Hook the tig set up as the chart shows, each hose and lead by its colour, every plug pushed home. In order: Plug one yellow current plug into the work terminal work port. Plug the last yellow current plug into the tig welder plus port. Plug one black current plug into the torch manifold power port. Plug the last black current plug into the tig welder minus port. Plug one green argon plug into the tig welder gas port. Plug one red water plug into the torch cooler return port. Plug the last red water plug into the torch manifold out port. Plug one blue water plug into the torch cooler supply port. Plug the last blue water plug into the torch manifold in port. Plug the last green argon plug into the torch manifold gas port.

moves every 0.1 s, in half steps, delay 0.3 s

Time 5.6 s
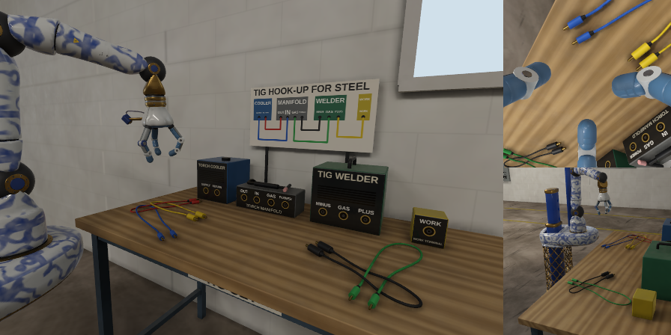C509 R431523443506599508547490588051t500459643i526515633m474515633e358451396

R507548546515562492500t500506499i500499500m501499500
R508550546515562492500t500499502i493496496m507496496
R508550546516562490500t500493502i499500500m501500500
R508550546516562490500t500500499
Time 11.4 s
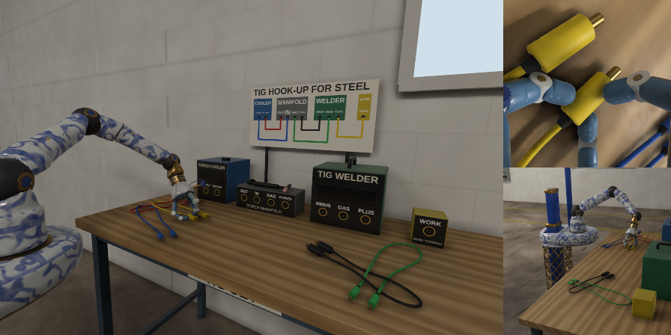C509 R443586484544582463475471408025t500480632i520511630m484510632e354497471

R500494500
R501484498
R503468499t500504498i496498499m505496497
R500454500t500503499i499500500m503497498
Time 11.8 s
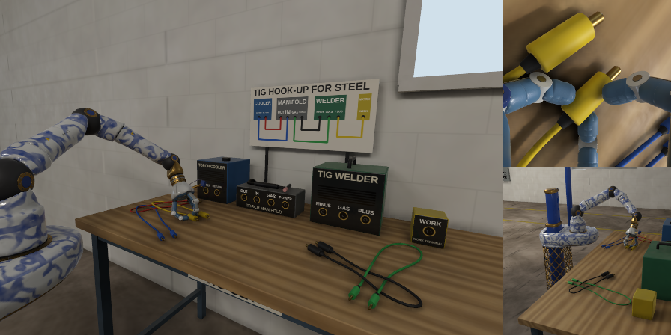C509 R443586484544582462475471408025t500480632i520511630m484510632e354497471

R499436502t500502499
R500424500
R502418501t500503498i499499500m504496497
R502424501t500504497i498499499m505496496
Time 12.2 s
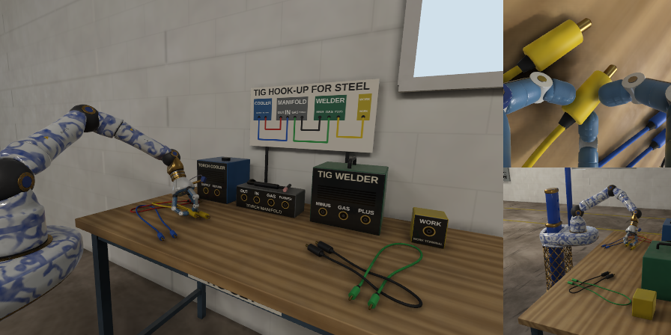C509 R444580484544582463475471408022t500481632i517509630m485510632e354494470

R500442500t500505497i497498499m506495496
R500464500i497498498
R500482500
Ri498499499
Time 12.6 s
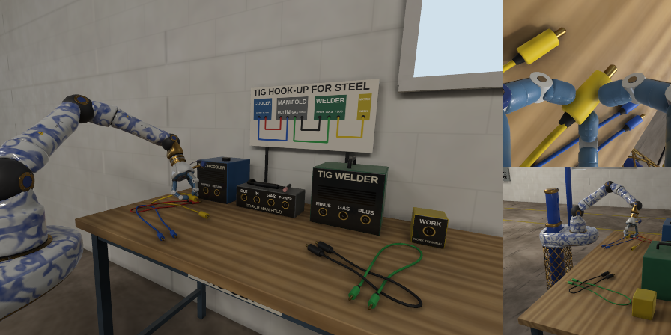C509 R444564484544582463475472407022t500480632i517509630m485510632e352486465

hold
hold
B500499500
B499495500
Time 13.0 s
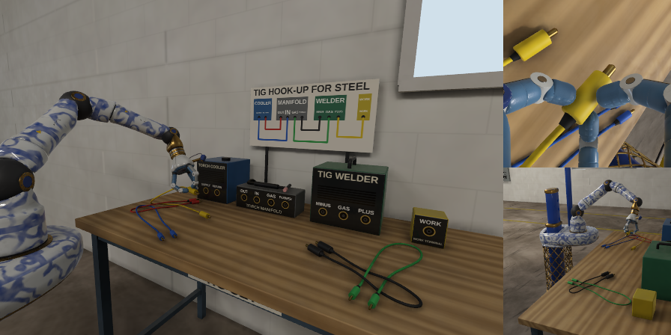C509 R443559484544582463475471408020t500481632i515508629m485510632e352484463

B499490500
B498484500
B497478500
Rt500505497i499500500m506494495 B496473500
B496468499
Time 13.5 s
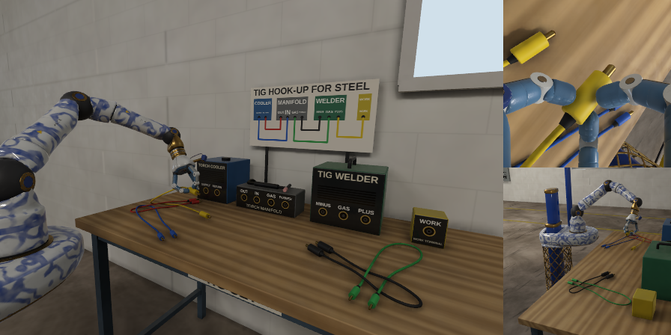C509 R445559483544582463475471408020t500481632i515508629m485510632e354484462

Rt500503498i502501502m503495497 B495463499
B494458500
Rt500504498i501501501m504494497 B493454500
Ri499500499m505494496 B493451499
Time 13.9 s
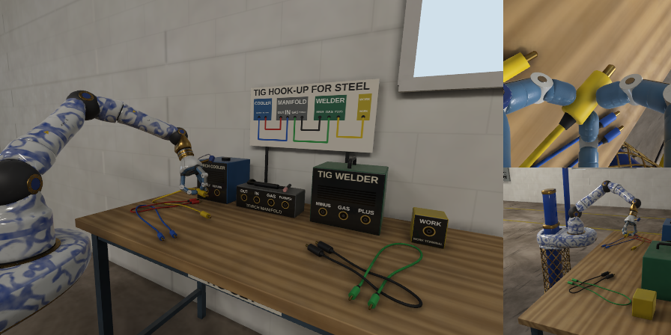C509 R455559477544582463475471408020t500481632i515508629m485510632e364484457

Rt500505497i497499499 B493448499
Rm506494496 B492444500
B492442500
Ri499499499 B492440499
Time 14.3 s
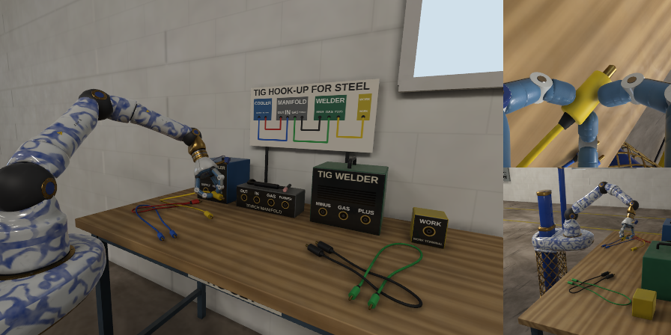C509 R472559468544582462475471408022t500480632i516509630m485510632e380484448

B492439499
B491439500
Ri501500501m505495496 B491439500
R500498500t500504498i502501502m503495497 B491439499
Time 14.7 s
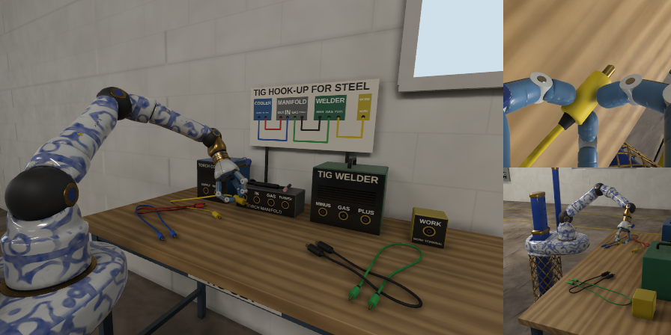C509 R493559456544582462475471408021t500481632i515509630m485510632e402484436

B492439499
B492441499
Rm504495497 B492443500
Ri499499499m505495496 B492446500
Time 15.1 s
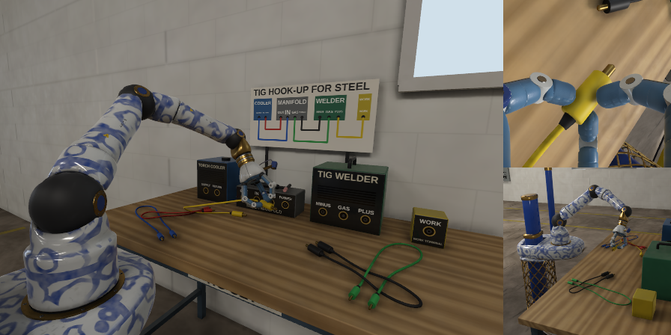C509 R516559443544582462475471408021t500481632i516509630m485510632e424484423

Ri498499499m505494496 B493449499
Ri499500500m504495497 B494452499
B494456500
B494461500
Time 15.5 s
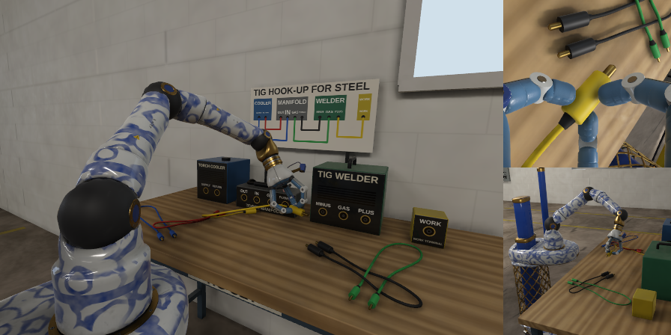C509 R537559430544582462474471408022t500481632i517509631m485510632e446484411

B495465499
Ri499499499m505495496 B496470499
Rt500505498i498499499m506494496 B497475500
Rt500505497m506494495 B497481500
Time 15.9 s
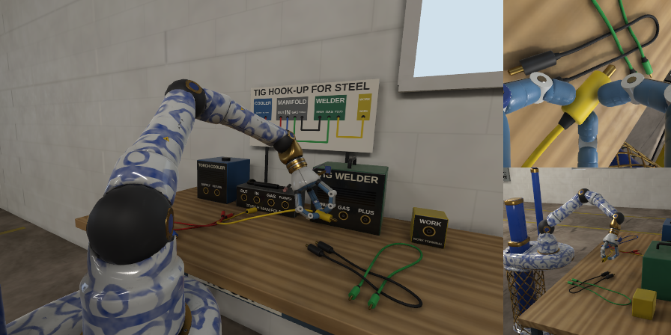C509 R554559421544582462474471408022t500480632i516509631m485510632e462484401

Rt500503498i501500500m504495497 B498486500
B499492500
hold
Rt500504498
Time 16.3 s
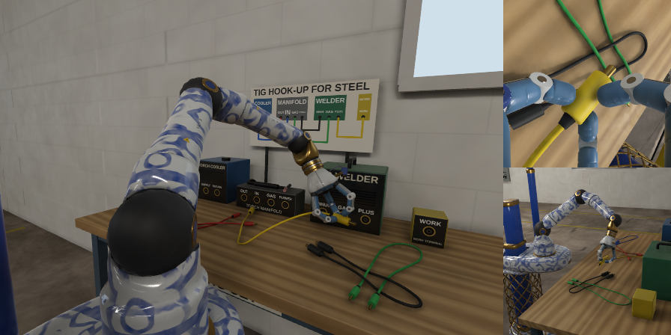C509 R564559415544582462474471408021t500481632i516509630m485510632e472484396

hold
Rt500503498i501501501m503496497
R500500500t500502499i502501502m502497498
hold
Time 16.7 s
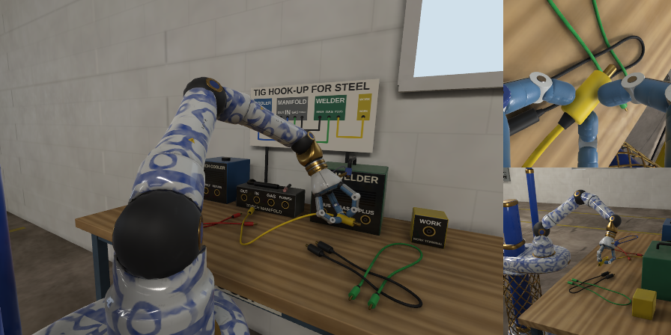C509 R565559414544582462474471408022t500480632i517509630m485510632e474484395

Ri501501501
hold
hold
R520498496500494500500
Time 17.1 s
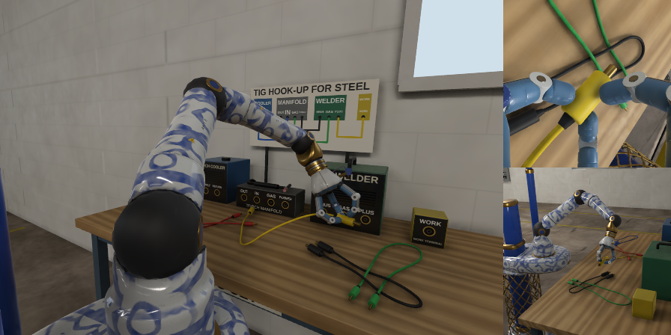C509 R565559414544582462474471408023t500480632i518510632m484510632e474484395

R540498491500486500500i499500499
R555502487499472497500
R563504484497458496500i498499499
R584506483498446495500t500503499m503496498
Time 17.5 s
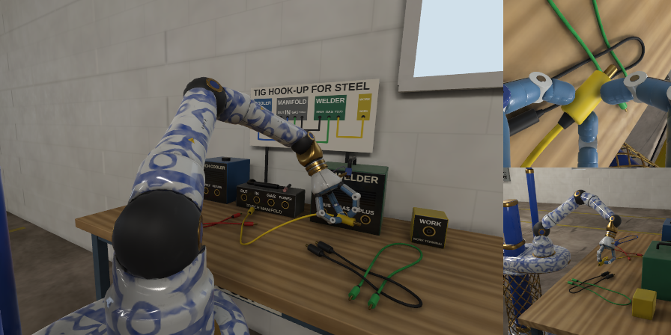C509 R567559414544582463476471407024t500480632i519510632m484510632e474484395

R606508479500440496500t500504498i497498498m504496497
R620512479500438496500m505496497
R623514480501440494500t500505497i497498498m506496496
R624516483503444495500m507495495
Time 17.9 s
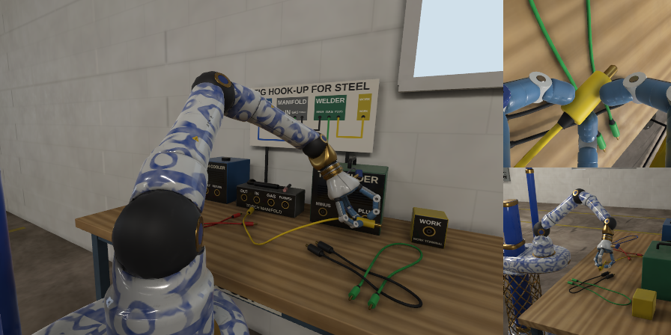C509 R581560412554580475501470405023t500480632i517510631m484510632e480481392

R626516488503450495500
R628518498503464495500i499499500
R621524508504476497500
R595526515504466500500
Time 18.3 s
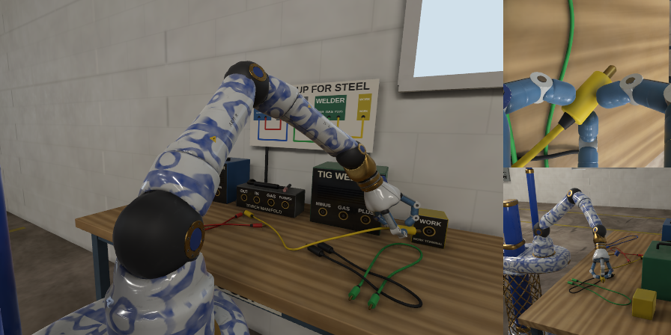C509 R607563409562578499538468413021t500481632i515508629m485510632e501478383

R569524518504448500500
R548516521504436500500
R532512527504434500500
R520510532505432498500
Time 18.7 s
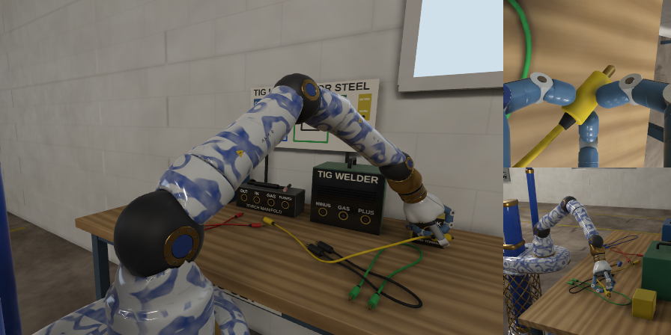C509 R631569411562577513557467425020t500481632i515508629m485510632e524486373

R510510534505434498500t500505497i499500500m505494496
R504510533504440500500
R495510533504450500500
R488510534503466499500
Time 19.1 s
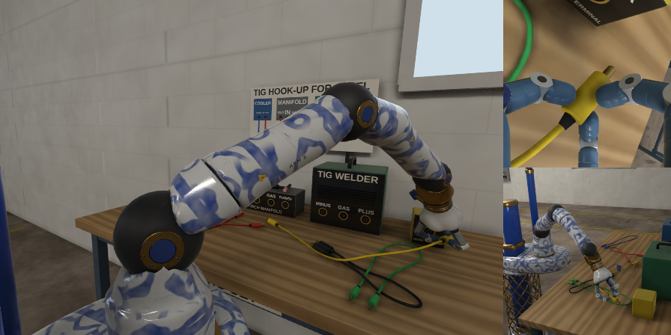C509 R638572417550577539584468457020t500481632i515508629m485510632e542494354

R483512534502482501500
R489508523
hold
hold
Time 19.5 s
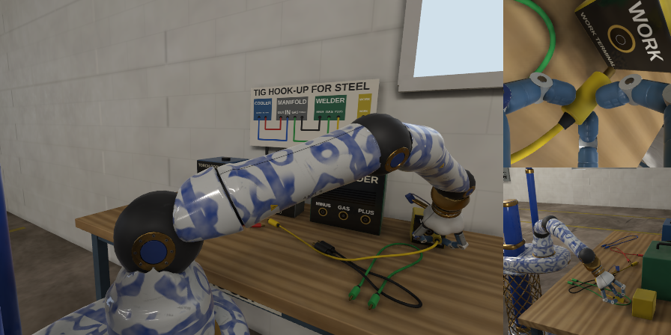C509 R637575424534577555594467488020t500481632i515508629m485510632e549506347

R497500501
hold
Ri500500501m505493496
hold
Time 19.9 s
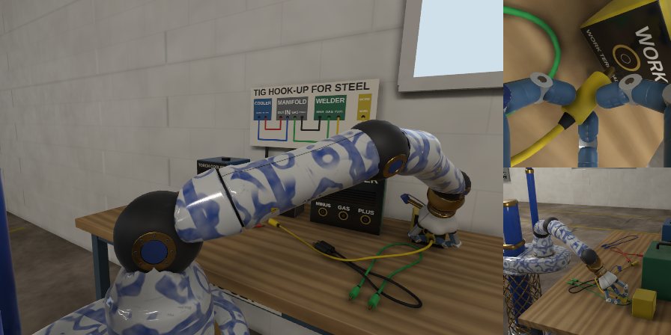C509 R635576427532577556594468490020t500481632i515508629m485510632e550508349

R503496504
R507494508
R508496511
R507496508i502501501m504495497
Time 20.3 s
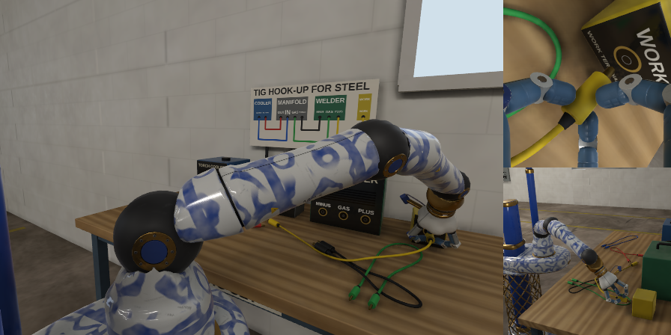C509 R635576427532577556594468490020t500481632i515508630m485510632e549507349

R507496508t500504498i503501501
R508498511
R507500512504498497500
R507502512507498495500t500503498i500501500m502497498
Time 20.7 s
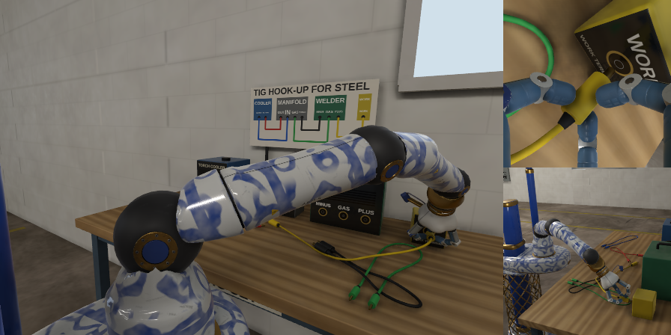C509 R636575429531577556594468490020t500481632i515508630m485509632e550510351

R505502507m502497499
R505500504504500497500
hold
Ri499499499m504497498
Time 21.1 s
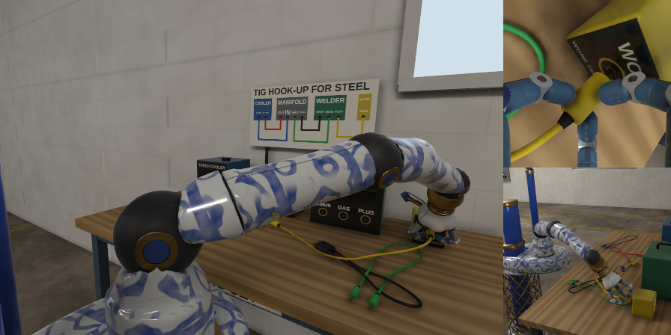C509 R638575431532575558594467491022t500480632i518509631m484509632e550513352

Rt500504498i498499499m505496497
Rt500505498
R503502504504500497500t500509495i492496496m511493493
R503504508512500495500t500515491i486492490m518489486
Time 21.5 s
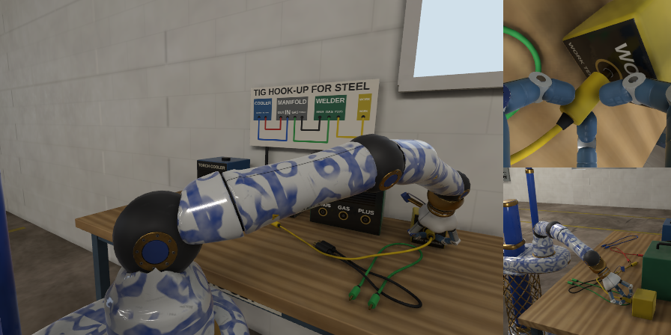C509 R638575432533574559594466490023t500480632i517510631m484509632e550513352

R504504511518498491500t500518488i483490486m521487482
R505502509522498486500i486492489m522486481
R506500510522500486500i491494496
R507496512520500490500t500517487i497498503m523486479
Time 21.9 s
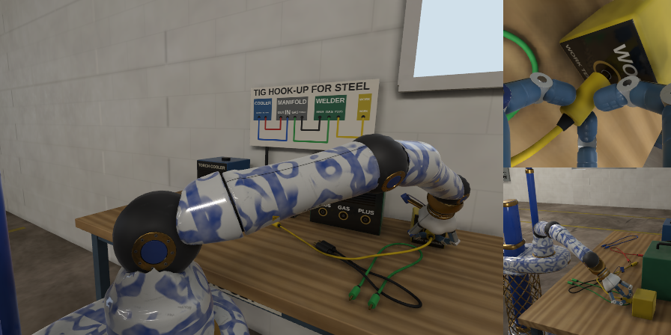C509 R639575432535570563593464488017t500481632i511507627m484509632e551513350

R509498518512500493500i499499505m523486479
R510498520507500495500
R510500520t500517488i494497500m523488481
hold
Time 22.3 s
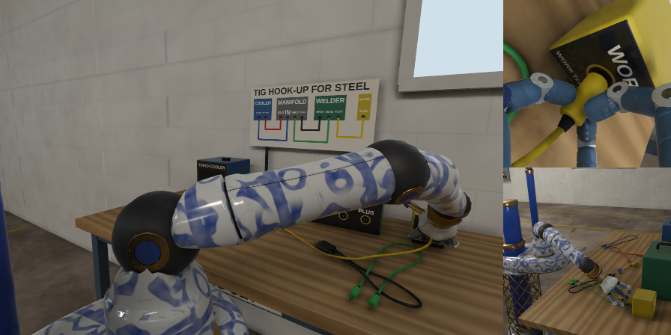C509 R640575433539558572590459484013t500481632i506503621m484509632e553515342

hold
R503500508t500513492i496498500m517491487
R499500502t500504498i499499500m506497497
R499498502t500499500i500500501m500500501
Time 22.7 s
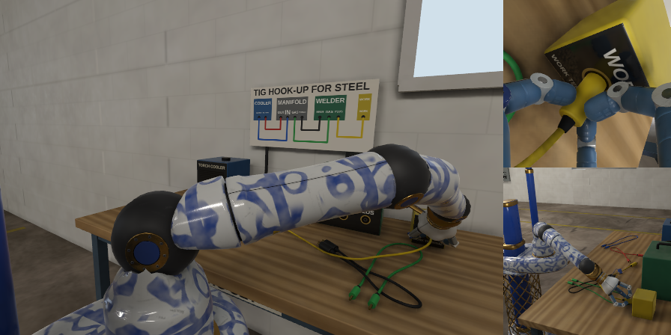C509 R640575434540556572589458483014t500481632i506503621m484509632e554517342

R497494501t500498500i501500500m499500500
R494486499t500498500i502501500m498500500
R486476493t500498499i503502500m498501499
R467466490t500495499i507504503m496502499
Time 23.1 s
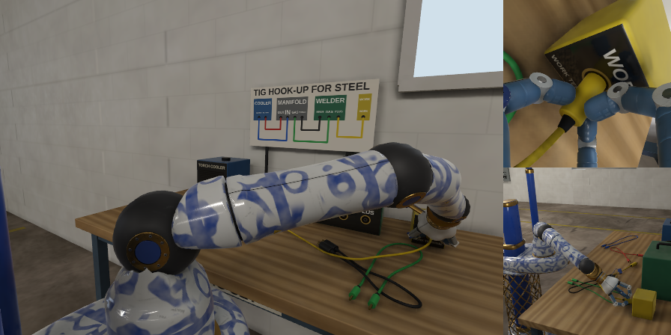C509 R640575434540556572589458483015t500480632i506503621m483510633e554516341

R446462496498502504500t500496500i509506507m496502499
R417464510491506513500i510506509m497502500
R395472520482512522500i508505508m499501500
R384480528475520532500i506503505
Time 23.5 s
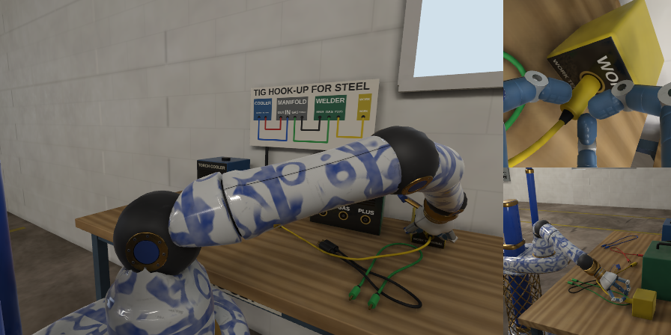C509 R635570433541556573589458483023t500476632i510506623m480511632e553510337

R386484533474524539500e406408605
R388486538475526541500e412436597
R388490538478524540500i502501501e423458585
R388496543481522540500e433476572
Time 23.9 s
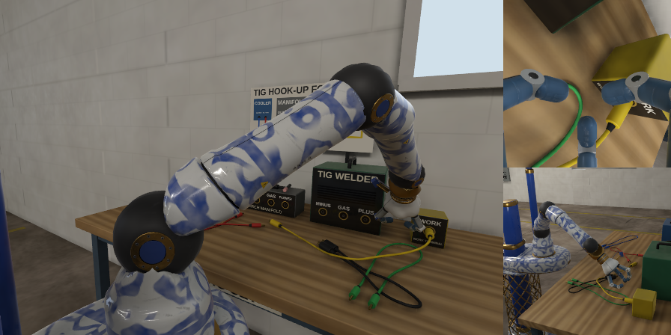C509 R613565437537570561593471477033t500474632i520511632m478513632e540488345

R387500545483522539500e449488559
R389504546487522540500e460496550
R389506546489522541500e468502542
R388510547491520540500
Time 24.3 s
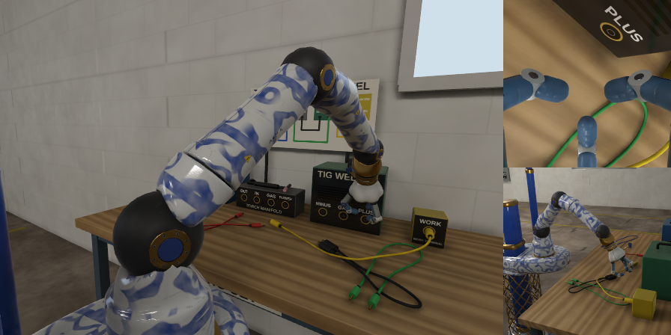C509 R589564445523586545593494464034t500474632i521512632m478513632e524478362

R389514548495520542500
R391516549499522544500
R392520547501524547500
R393524546505526549500
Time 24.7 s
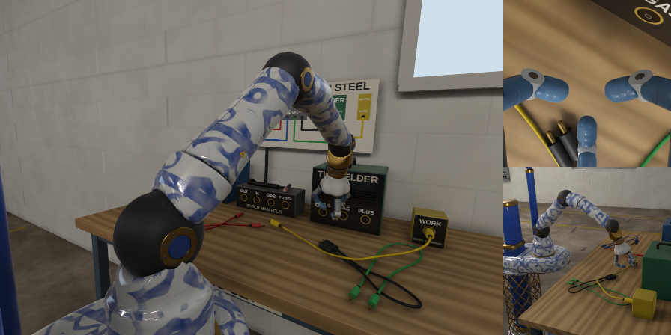C509 R565566454504593537585517450035t500474632i522512633m478513632e517477371

R400528545508526551500
R414530540510522543500
R428532534509516531500
R449532526506508519500
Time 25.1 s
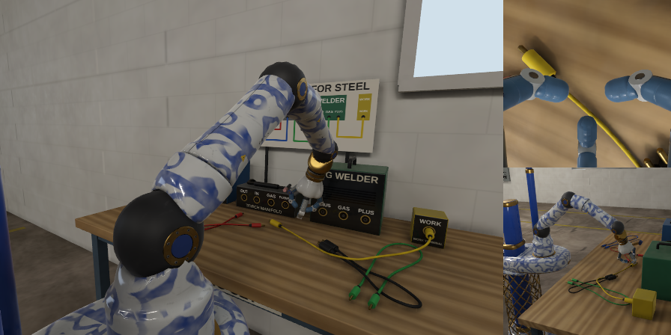C509 R542570463480589540564543436035t500474632i522512633m478513632e515480376

R469530518
R487518509
R495506502
hold
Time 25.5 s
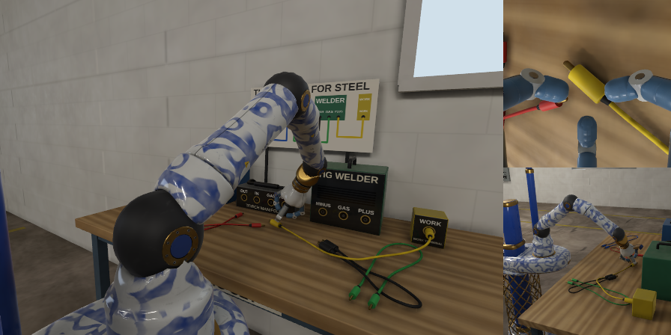C509 R528577470467582546548557433035t500474632i522512633m478513632e517484378

hold
R492512503
R485524508500498500500
R488528507
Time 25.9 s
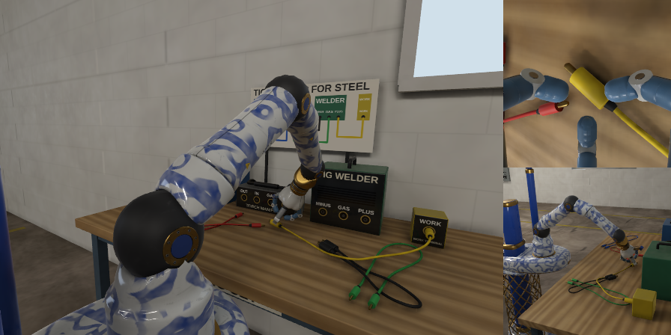C509 R527579471466582547548557434035t500474632i522512633m478513632e518486379

R496526503
R501524498
R501520498
R501512498
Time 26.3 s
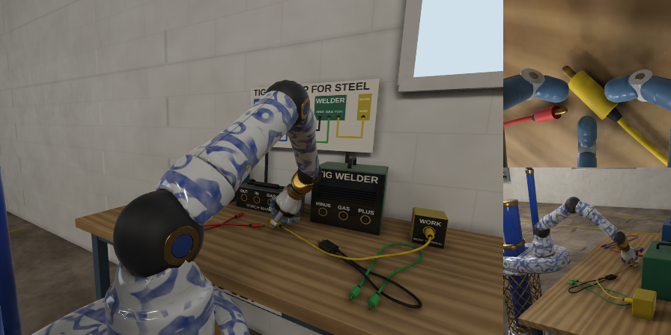C509 R525583472466582546548557434035t500474632i522512633m478513632e518488380

hold
R500506500t500501501
hold
Rt500501501i498500501m502499501
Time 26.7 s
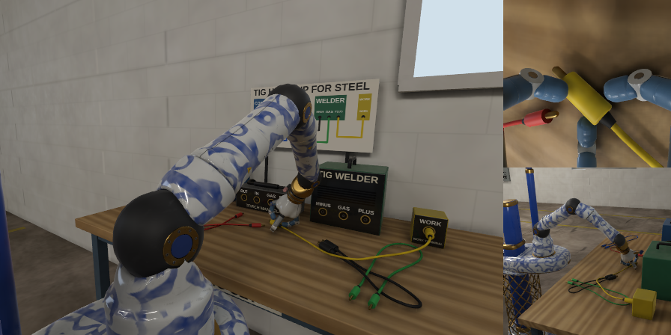C509 R525586472466582547548558434034t500474632i522511632m478512632e519489381

Ri496499500m507496500
Ri495499500m504498500
Ri495498500m505498500
Ri496498500m500501500
Ri498499500
Rt500502499i498499498m503498498
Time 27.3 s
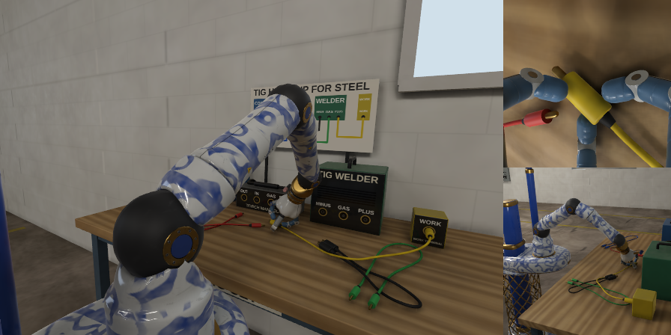C509 R525586472466582547548558434030t500474632i519511632m482510633e519489381

Rt500504499i496498497m506497497
hold
Rt500504499
Rm504498498
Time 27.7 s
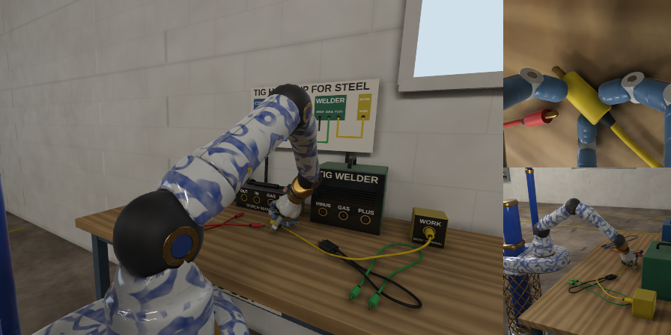C509 R525586472466582547548558434028t500474632i517509632m482510633e519489381

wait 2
R499498497
R500488496
R502476492
R506464487i495498497m505498497
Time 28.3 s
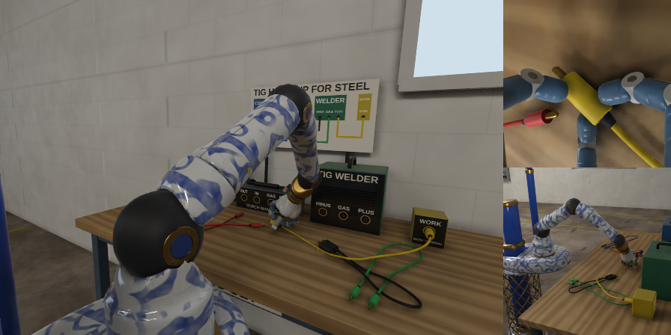C509 R525586472466581547548558434027t500474632i517509632m483510632e519489381

R520452477500506500500t500502499i494498497m506497496
R538446468500516500500m507497496
R561450457502532501500t500502499i493498497
R578456449504548502500
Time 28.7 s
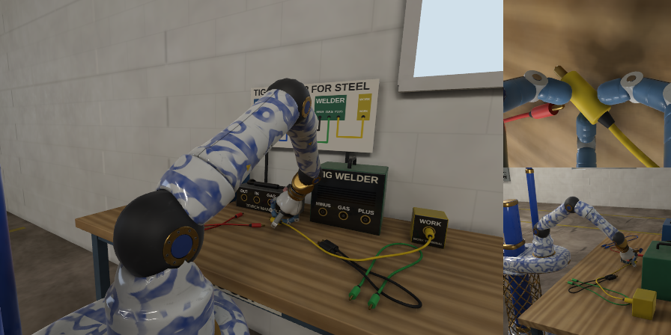C509 R525582470466582547548558434025t500477631i517508632m483509632e518486379

R593466447504554502500e500462445
R599474448502554501500
R602484452502552501500i493499496
R603492454503552499500
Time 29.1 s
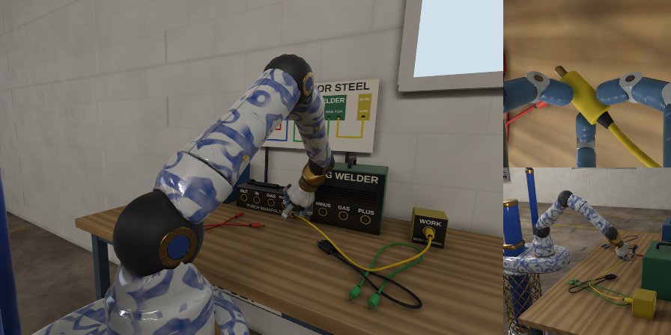C509 R537571462477581554532559426023t500479630i517508632m483508632e517477370

R605498458503552499500
R605504463503552499500
R604510471504556497500m507499496
R599518480504556497500
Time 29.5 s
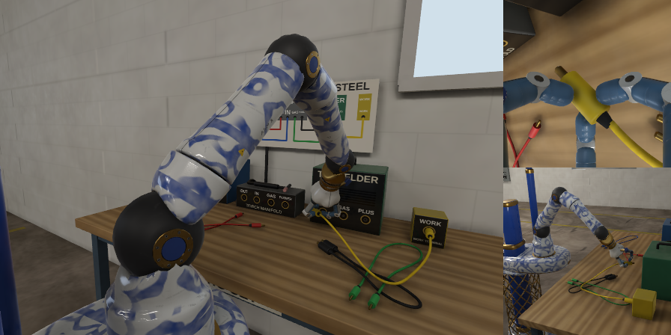C509 R560567452498579561502561421022t500479630i516508631m483508632e518473362

R588524494502544496500
R575528506502530496500
R553528515501516498500
R532524520
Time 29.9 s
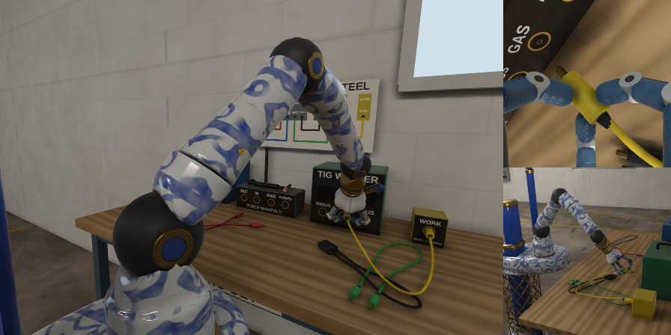C509 R582569446522577559471563428022t500479630i516507631m483508632e520475363

R512514517i493500496
R504506506m508499496
hold
Rt500500501
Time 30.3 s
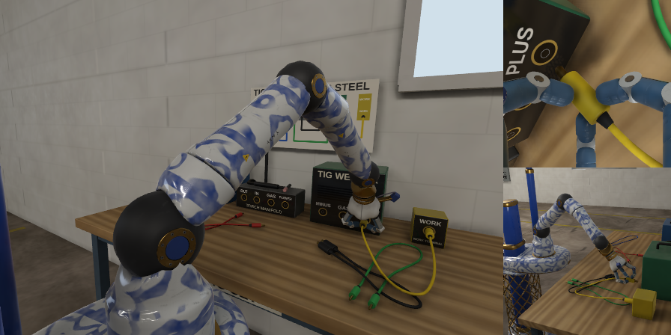C509 R594575448531577556462564433022t500479630i516507631m483508632e523482370

R499500502
R503498508
R506498514i492500496
R506498514
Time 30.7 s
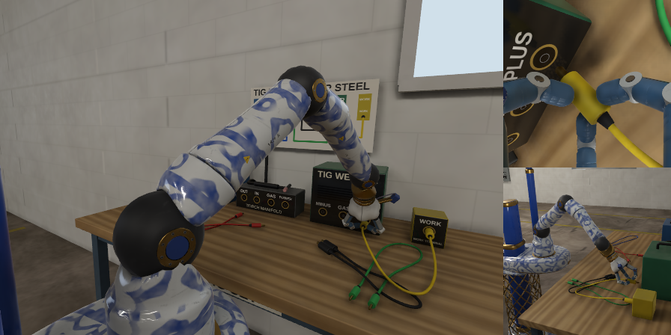C509 R595576449531577556462564433022t500479630i517508631m484509632e523483371

R505498512
R505496512501502498500
R506500514
R506500514504502497500
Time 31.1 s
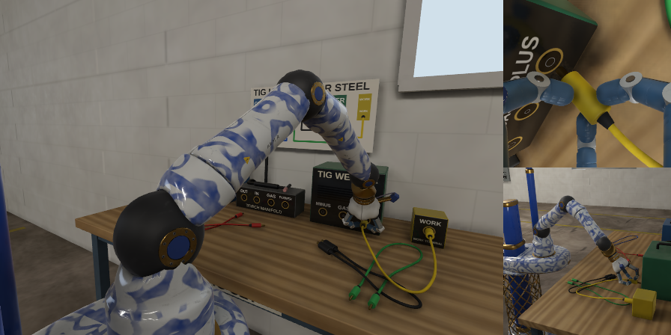C509 R596576451531577556462564433023t500479631i516508631m484509632e523485372

R506502510504502497500
R505500504
hold
hold
